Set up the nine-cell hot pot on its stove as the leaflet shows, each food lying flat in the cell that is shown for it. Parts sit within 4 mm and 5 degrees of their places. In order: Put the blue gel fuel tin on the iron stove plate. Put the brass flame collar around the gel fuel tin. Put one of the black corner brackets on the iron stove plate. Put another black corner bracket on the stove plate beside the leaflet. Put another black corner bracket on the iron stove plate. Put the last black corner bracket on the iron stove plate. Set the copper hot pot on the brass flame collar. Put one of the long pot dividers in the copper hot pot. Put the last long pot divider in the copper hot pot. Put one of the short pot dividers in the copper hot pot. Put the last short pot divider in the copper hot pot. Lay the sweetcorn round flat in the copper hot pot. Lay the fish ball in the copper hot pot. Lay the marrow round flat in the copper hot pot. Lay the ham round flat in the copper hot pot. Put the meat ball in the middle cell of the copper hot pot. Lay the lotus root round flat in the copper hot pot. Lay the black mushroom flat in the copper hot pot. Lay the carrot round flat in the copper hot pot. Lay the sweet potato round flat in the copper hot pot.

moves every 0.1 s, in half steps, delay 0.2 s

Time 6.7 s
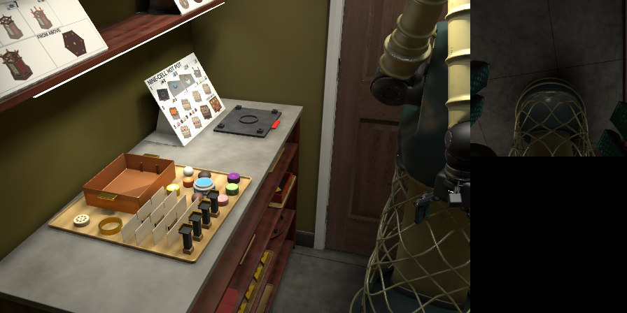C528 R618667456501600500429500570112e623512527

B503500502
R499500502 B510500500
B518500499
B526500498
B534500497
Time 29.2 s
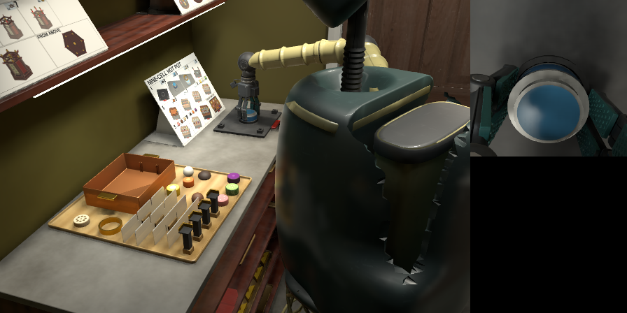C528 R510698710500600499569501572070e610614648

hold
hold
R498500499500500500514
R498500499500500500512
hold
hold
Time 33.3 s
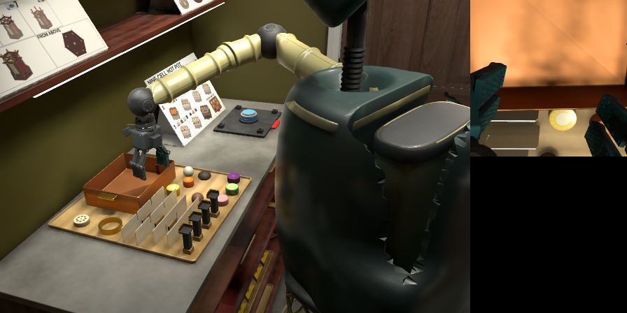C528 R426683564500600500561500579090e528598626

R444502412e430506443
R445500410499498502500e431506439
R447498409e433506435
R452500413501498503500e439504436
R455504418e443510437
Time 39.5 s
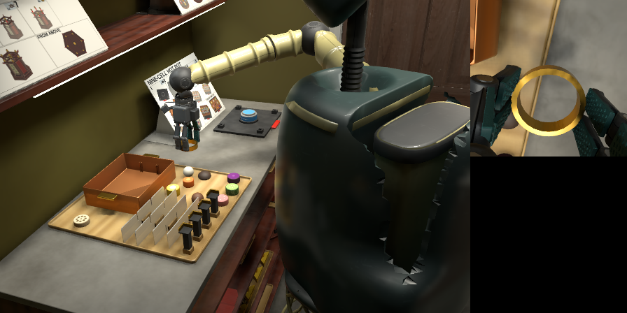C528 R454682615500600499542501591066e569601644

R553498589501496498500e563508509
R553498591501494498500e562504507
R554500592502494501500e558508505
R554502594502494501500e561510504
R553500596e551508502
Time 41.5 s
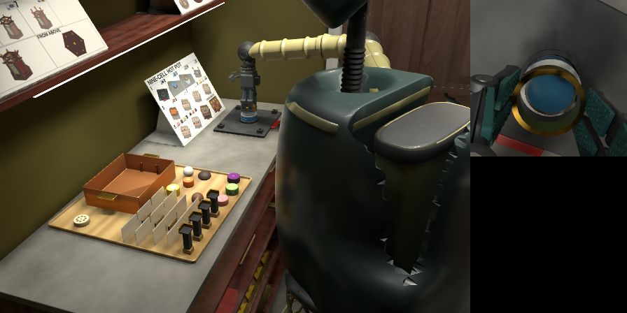C528 R511688710500600499523501597066e611612647

hold
hold
hold
hold
R497496497
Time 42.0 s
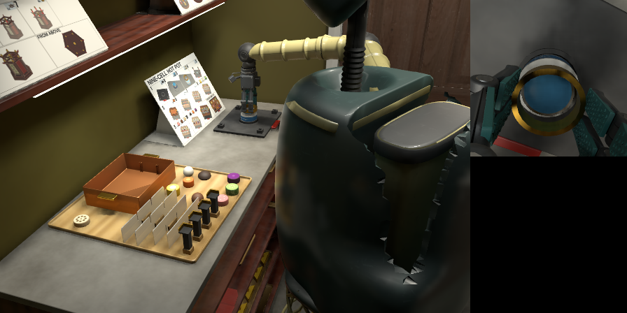C528 R511689710501600500523500597066e612613648

R497498497
hold
hold
hold
R499508497
R496518499
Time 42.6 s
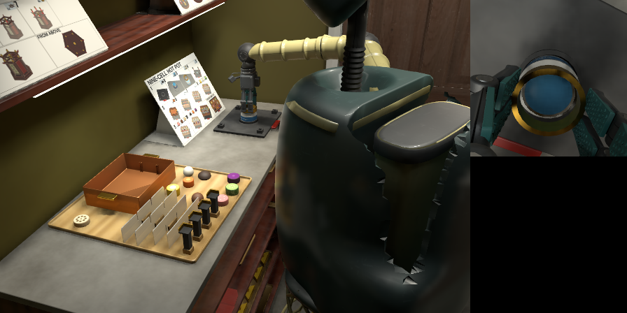C528 R511689710501600500523500597066e611613648

R494516498
R496510499
hold
R499498497501500503500
hold
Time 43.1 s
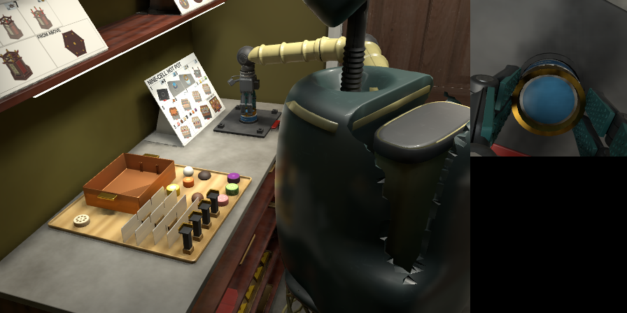C528 R510692710501600499523500597066e610614648

hold
R500500500500500500514
hold
hold
R499498497
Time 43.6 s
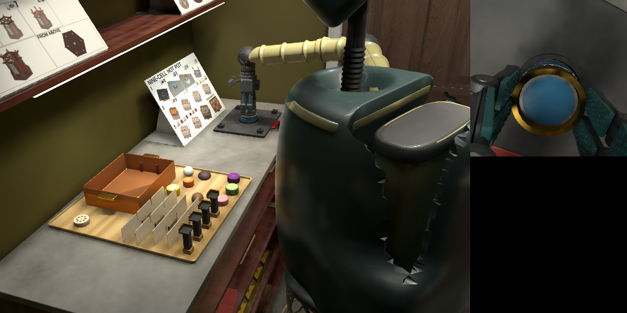C528 R510692710499600500523500597067e611614648

R499494497
R497480490501498498500
R496466477501494498500
R493460452500488500500
R488464425500482500500e530488494
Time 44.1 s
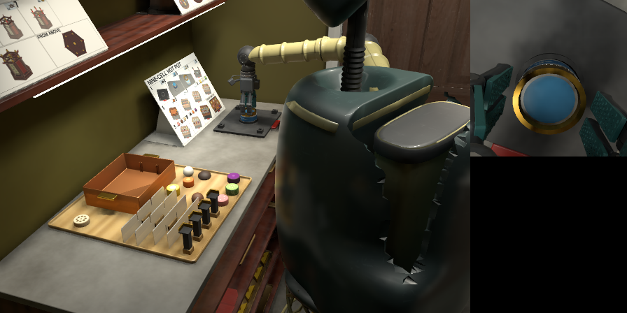C528 R510691709500600500523500597080e611613648

R483476405500480500500e527494496
R480486398498478499500e521490495
R479490393498476499500e514490497
R480494391498476499463e514494497
R482496392498476499500e507496498
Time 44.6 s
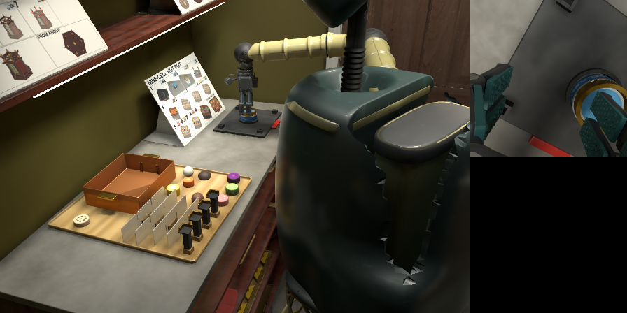C528 R506683686500600501504499600080e619608646

R481496394498476499500e503496499
R479496393498474499500e498492499
R479498393498474499500e491494501
R477496393498476499500e484494502
R477496394498476499500e480492503
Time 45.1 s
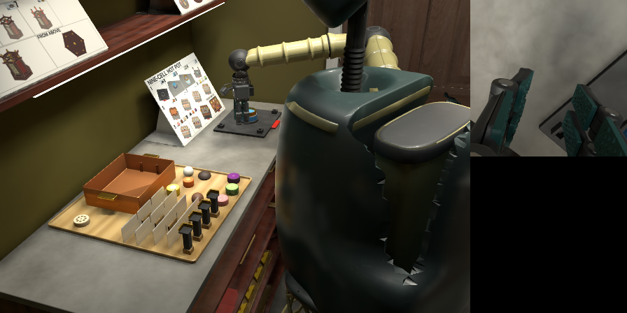C528 R501682657500600501481499598043e619607646

R474496396498476499500e471492504
R475496394498476499500e464494503
R477496393498476499500e464492503
R480496391497474501500e461488502
R482492397498476499500e456490502
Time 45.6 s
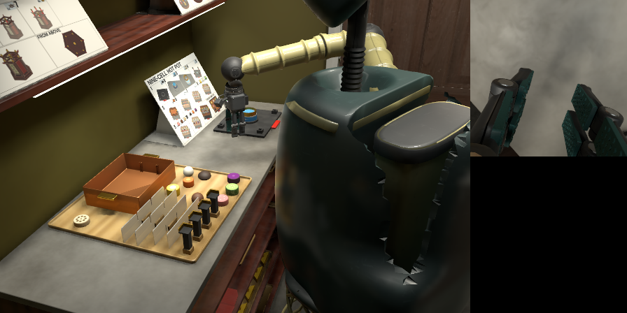C528 R495681628501600501459499591043e610604647

R483492399498476499500e454490502
R482494398498476499500e446490501
R480496396498476499500e438490500
R479496393498476499500e431488497
R479494393500476500500e427490495
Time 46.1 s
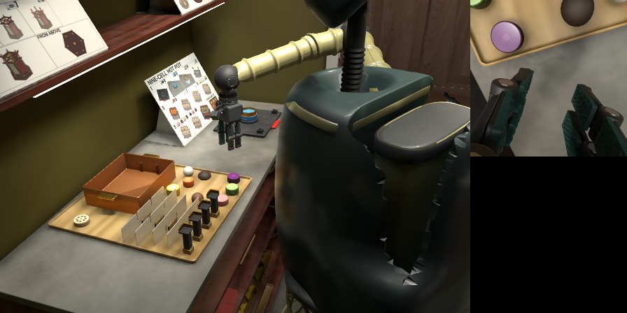C528 R490679602500600501441500580043e600602647

R481492394500476500500e420486490
R482492397498476499500e421486489
R480494396497476501500e418490485
R480496396497476501500e413494481
R480496398498476499500e405492474
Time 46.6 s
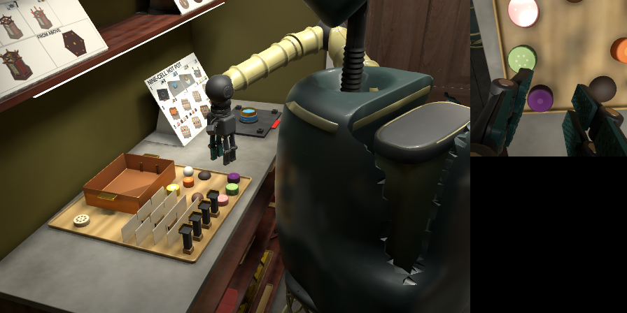C528 R485678573501600501424500564043e578598645

R481496400500476500500e405490469
R482498403500478500500e409494469
R485504413498480499500e416500467
R488514437498486499500e440508479
R492518465497492501500
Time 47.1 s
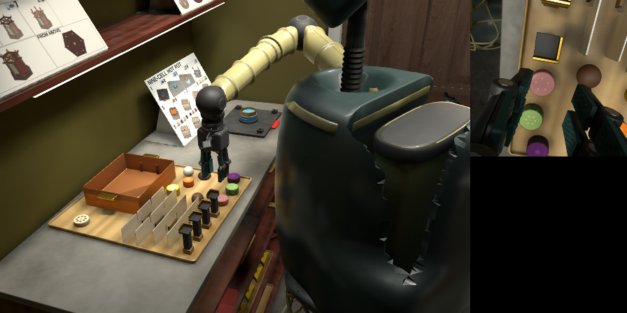C528 R480677545501600501411500546043e552595637

R498514484497496501500
R500504496
hold
hold
R499516502500498500500
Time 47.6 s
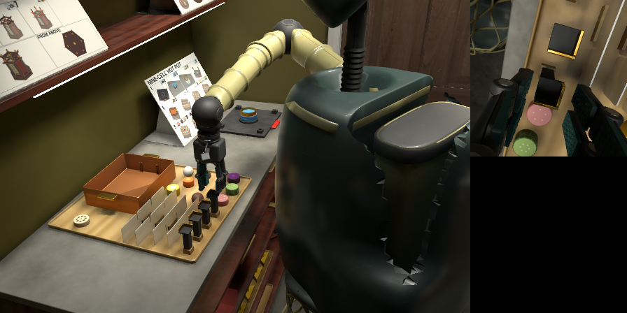C528 R478680536501600500408500539043e543597634

R499530502
R500538500e494526504
R500536500e493526502
R502528501e496516500
R500516500e497510501
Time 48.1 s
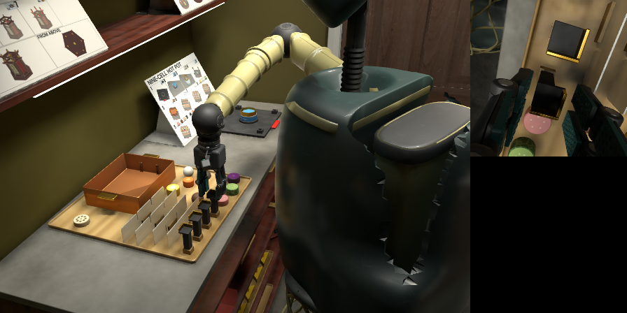C528 R478686536501600500407501538043e542600634

hold
hold
hold
R500500500500500500479
hold
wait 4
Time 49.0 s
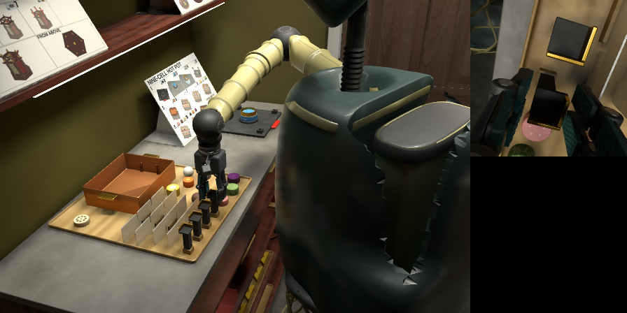C528 R478690536501600500407500538043e541603634

hold
hold
R500488500
R500468500500500500490
R502452511500502500500e522472504
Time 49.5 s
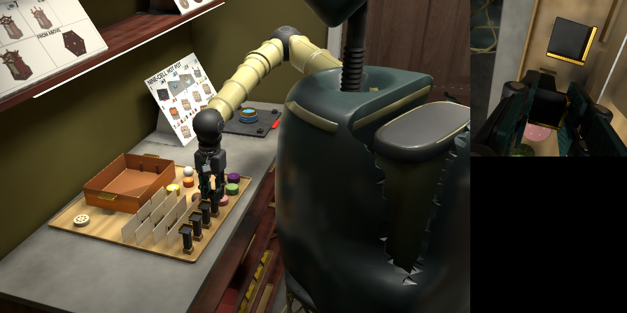C528 R478689536501600500407501538029e541603634

R507440533500508500500e546470514
R514444557500514500500e570472523
R522460577500516500500e589482530
R523478590500520500500e597496531
R523494595500522500500e598506529
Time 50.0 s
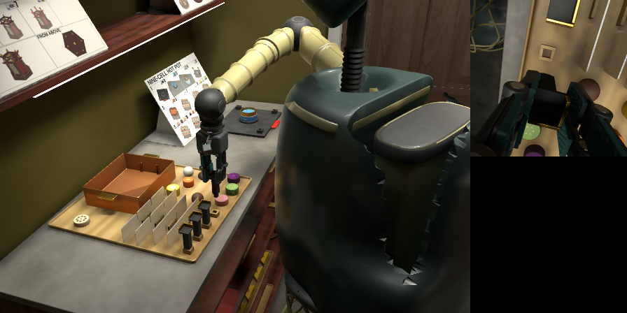C528 R480676545500600500410500544029e551595637

R524502597501522498500e592508523
R524504599503522499500e591510520
R524502599502524501500e592510517
R525500602502524501500e590510511
R523500601501522498500e583512508
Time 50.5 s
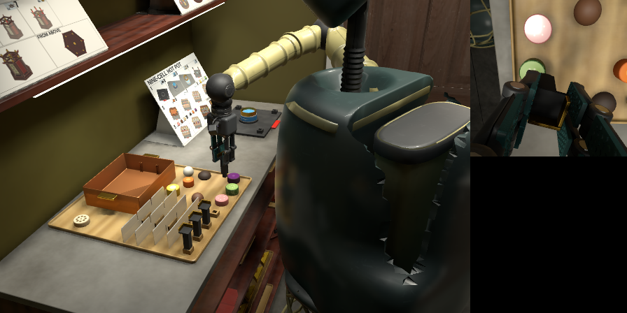C528 R487675572500600500422500562029e578597644

R521500600501522498500e577514506
R523500601502524501500
R523500601502524501500
R524500599502522501500e563510497
R524500599501522498500e559512497
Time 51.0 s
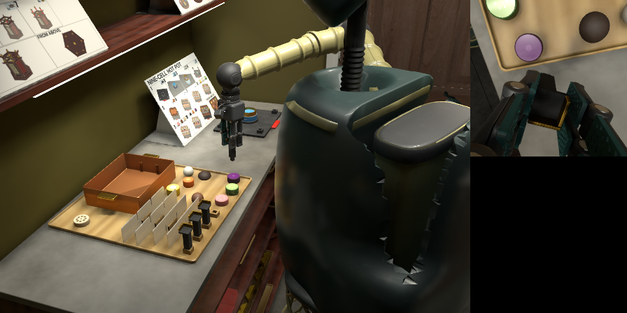C528 R494676601500600499438500578029e602600647

R526502598501522498500e551512496
R529502597502524501500e553512495
R531504596502524501500e550512494
R532502600503524499500e543510493
R531500602503522499500e539510494
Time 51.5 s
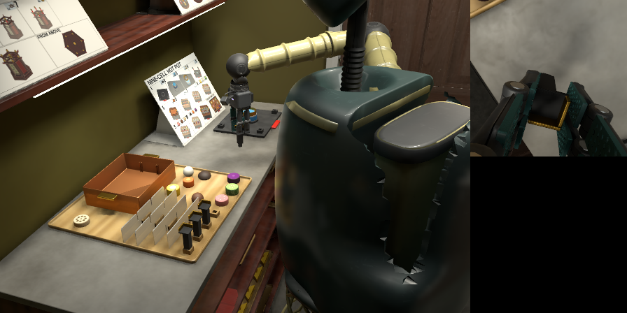C528 R501676628500600499456501590029e618604646

R532500600500522500500e534510494
R535500597500524500500e533506493
R540500597502524501500e531506493
R540500595503522499500e528508494
R540502595503522499500e521508495
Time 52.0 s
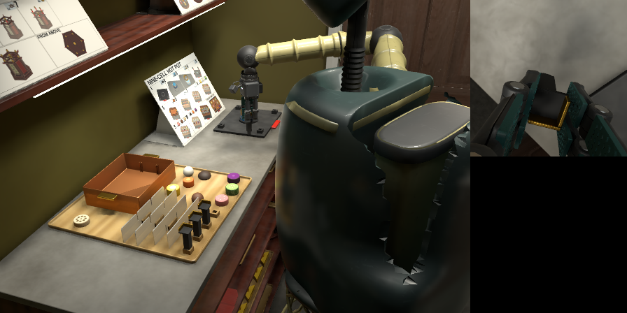C528 R511677656500600499477501597029e629606644

R541502598503522499500e517504496
R541500598502522501500e514508497
R540498597502524501500
R540500595503524499500
R538500594503522499500
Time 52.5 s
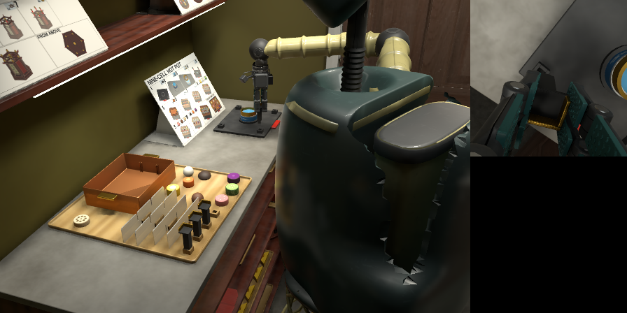C528 R523678684500600499499501600029e635609642

R538498594502522501500e492506503
R539498592502522501500e490510505
R537502592501522498500e481504505
R533504586503522499500e478504507
R528508577503520499500e476504506
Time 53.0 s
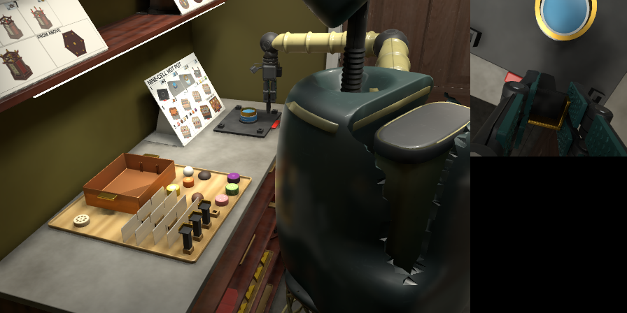C528 R534678710500600499521501598029e634610643

R524512561503516499500e478510507
R516514541502510501500e485508505
R508514523502506501500e493504502
Re495502502
hold
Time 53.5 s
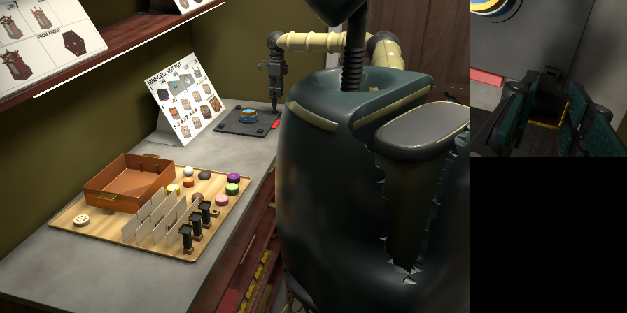C528 R542682728500600499535501594029e628612645

hold
hold
R498506499
R498514499
R498516499
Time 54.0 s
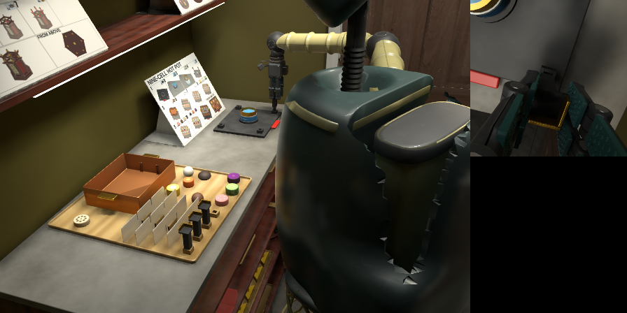C528 R542683728500600500536500593029e628612645

R499516497
R499512497
R499506497
hold
hold
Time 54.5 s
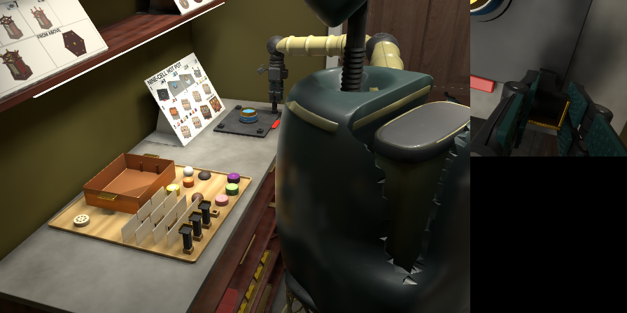C528 R542687729500600500536500593029e627613645

R499498497500498500515
R499498497500498500510
hold
hold
R500496500
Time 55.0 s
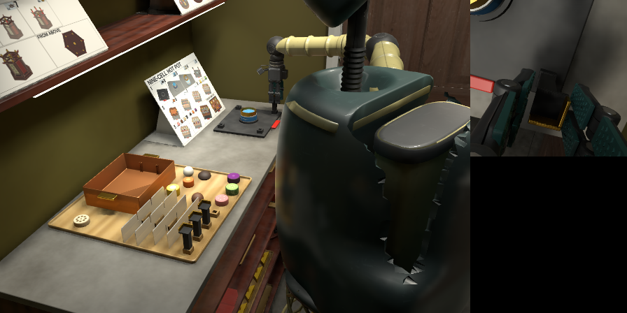C528 R541687728500600500535500594039e627613645

R500478500
R499458497
R492452482
R485458462e517488494
R473474436e521496495
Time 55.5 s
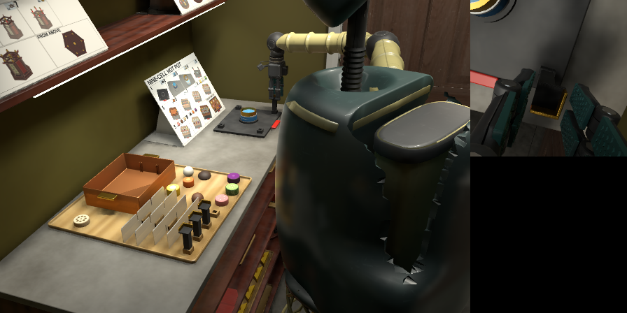C528 R541682728500600500535500594039e627611645

R464490415e524498494
R458496404e522494493
R457494400e517492494
R457496400498502499500e512498496
R459500401
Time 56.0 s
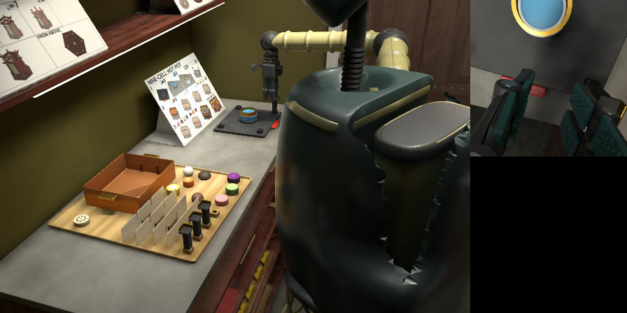C528 R531677705500600501535499594039e635609642

R459502401
R459498401
R459496401e496496500
R459498401e490500503
R459500401e483496504
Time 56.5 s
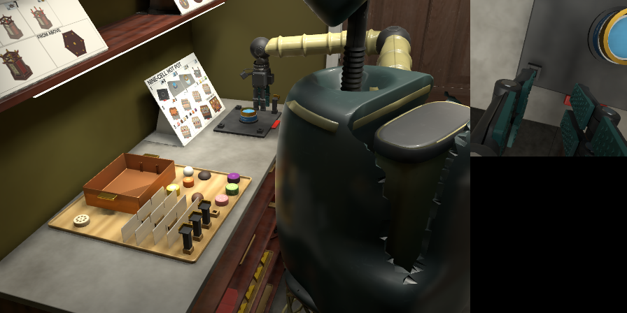C528 R522676680500600501536499593039e635607642

R456500399e476492506
R454502396e469492507
R456502399e469492507
R455500401e465490508
R456500399e456490509
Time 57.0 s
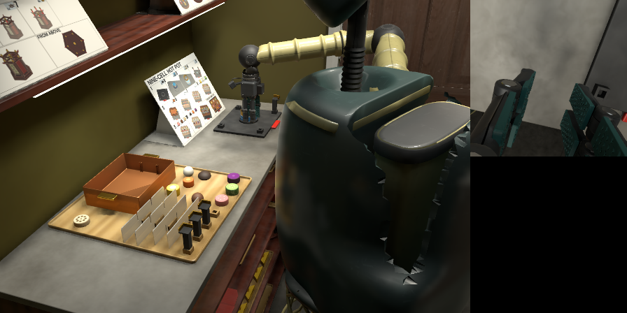C528 R510677653501600501536499593039e630606643

R459500401e454488508
R463502397e452488507
R463502397e446490507
R465500396e442488505
R468498395e440488505
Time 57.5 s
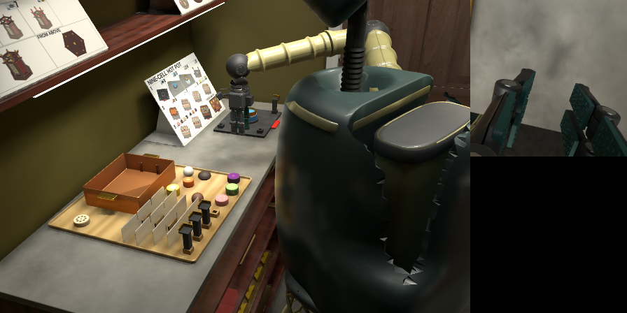C528 R499677625500600501536499593039e618602645

R472498395497502501504e437488501
R475498394e435488501
R474498396e430486498
R472500395e420484495
R472500395e416484491
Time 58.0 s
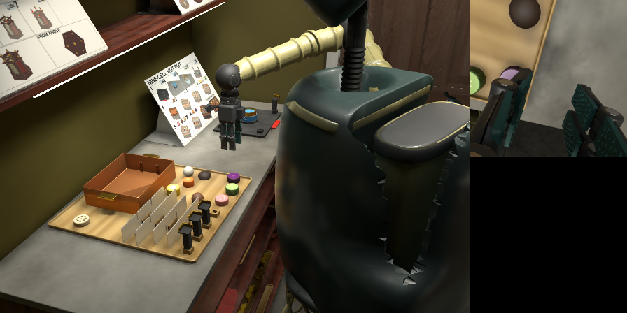C528 R491677596500600500536500593043e601599646

R470498394e410486489
R471496397e406486483
R472496395e405486480
R473496397e404490476
R474498396e402488471
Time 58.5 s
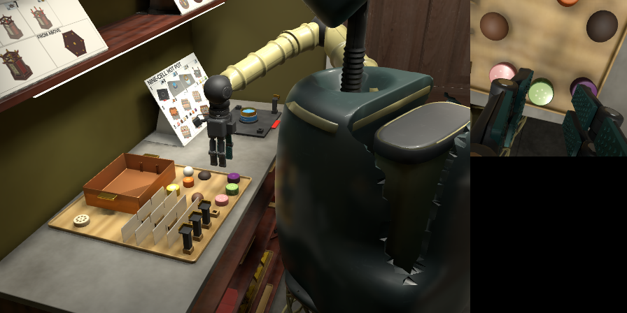C528 R484676567500600500536500593043e576594643

R474498396e399488463
R475500398500500500500e401492462
R476502401e401494455
R476506407e409496454
R477510416e417502455
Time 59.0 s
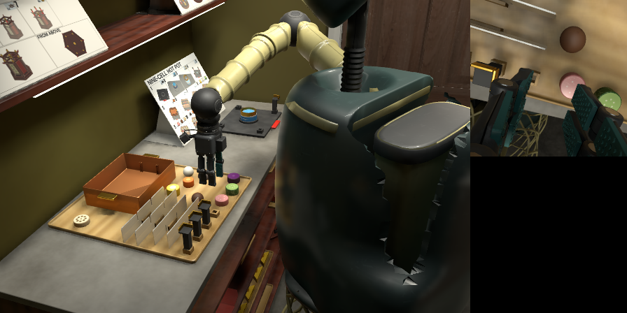C528 R477676539500600501537499593043e548590634

R485516438
R492520465
R497514486
hold
hold
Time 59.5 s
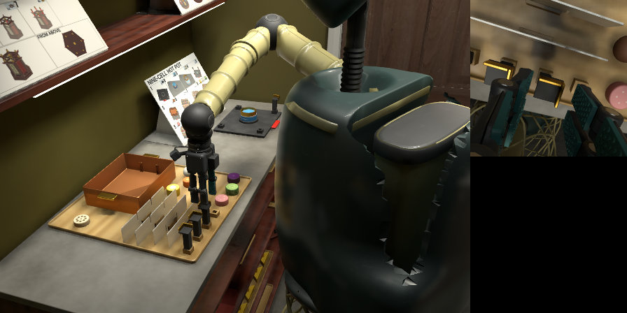C528 R472680522501600500537499593043e528590624

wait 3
R500500500
hold
hold
R500516500500502500500
R499530502e496522505
R501538503e494528504
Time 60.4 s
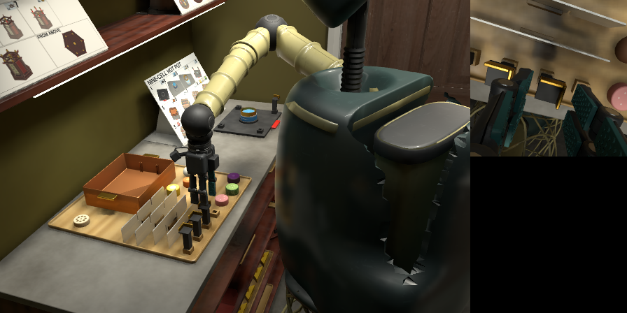C528 R472680522500600500537500593043e528591624

R502538501e495524507
R503528499
R500514500
R498506499
hold
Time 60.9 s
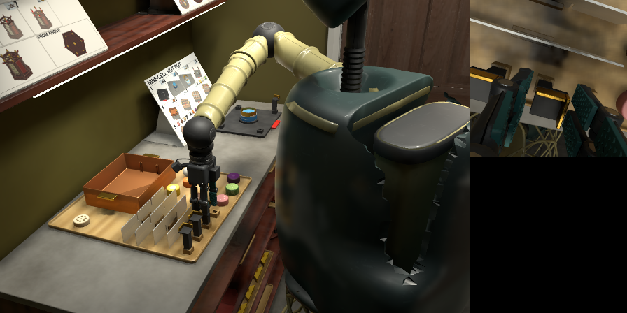C528 R472689522500600500537500593043e526596624

hold
R500498500500500500479
hold
hold
hold
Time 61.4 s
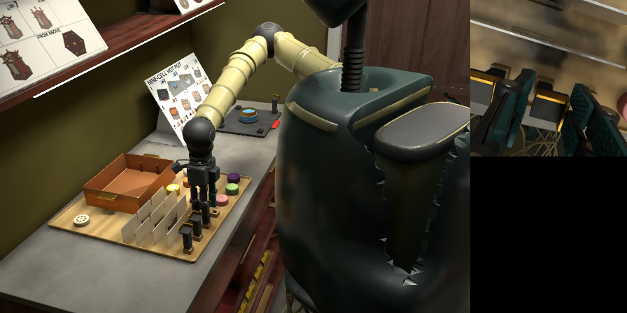C528 R472690522500600500537500593030e526597624

R500498500
R500480500
R502458505500500500490e517480507
R505442526
R506440552
R505452575e577480539
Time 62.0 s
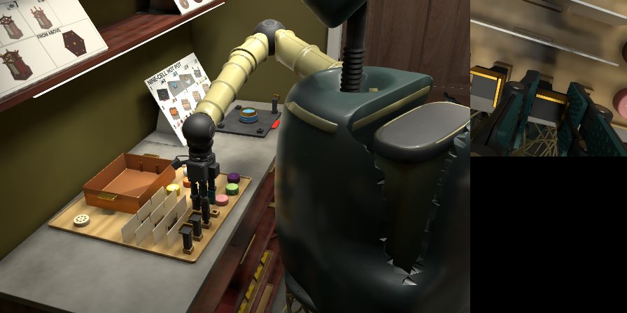C528 R473684523500600500537500593029e530592625

R508470591e586500544
R510486602e592504544
R512494608500500500500e595508541
R512498608e591512535
R509502609e588516532
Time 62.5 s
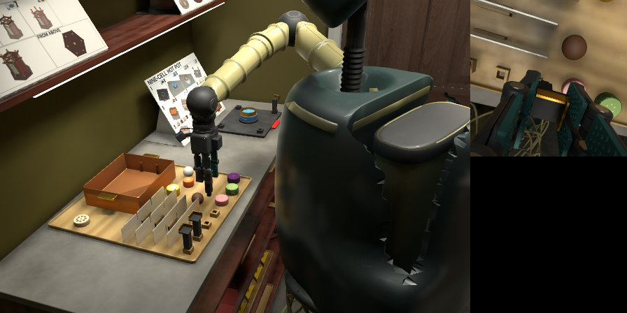C528 R474675544500600499537501593029e549590635

R511504609e584516526
R513502606e580512520
R514498606e581512518
R514498608e574512514
R514500608e569510510
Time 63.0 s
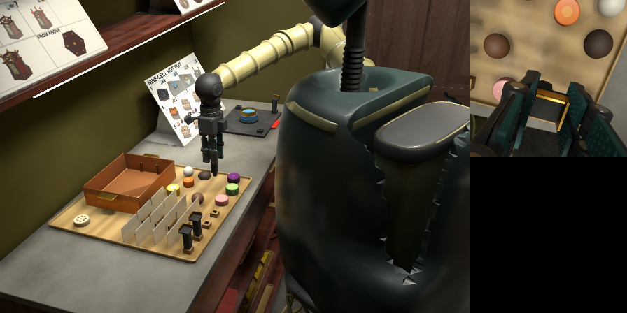C528 R478675574500600499537501593029e574595643

R514502606e564512508
R514500608502498501500e558512505
R512498608e548512504
R509498609e544508502
R509498609e536510501
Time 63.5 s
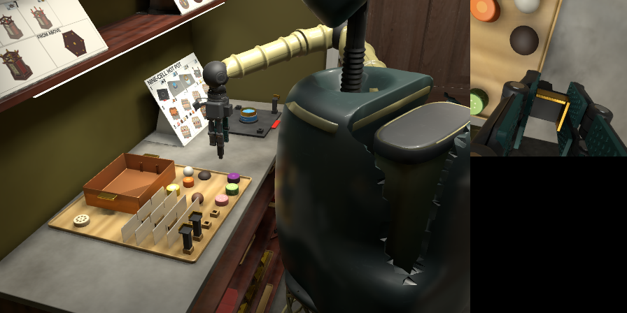C528 R482675605500600499537501593029e594598646

R510500607e530512501
R512500608e528508500
R513500606e523510501
R511498603e519512501
R511498605e513508501
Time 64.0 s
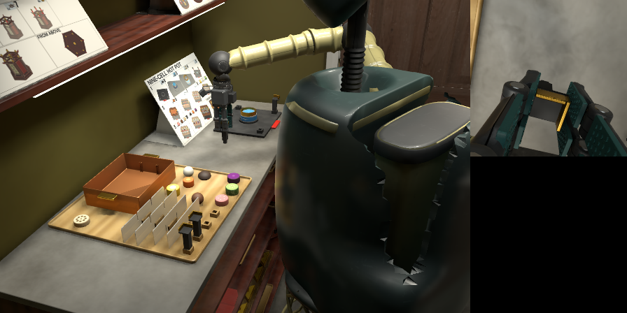C528 R485675635500600499536501593029e604602647

R511498605e506504500
R510496607503500499500e497506501
R509496604e493506502
R511496605e493508502
R513498606
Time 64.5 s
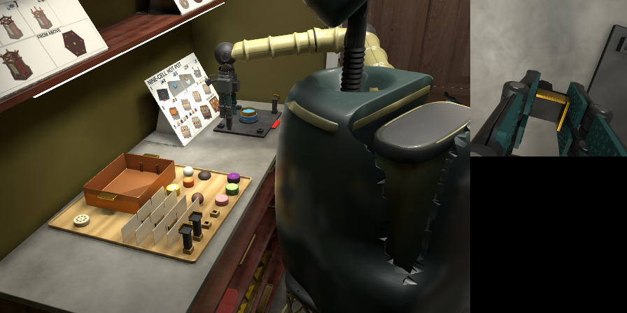C528 R489675665500600499536501593029e607604647

R514498608
R509496609e473508502
R506498607e464514503
R506502605
R507500608
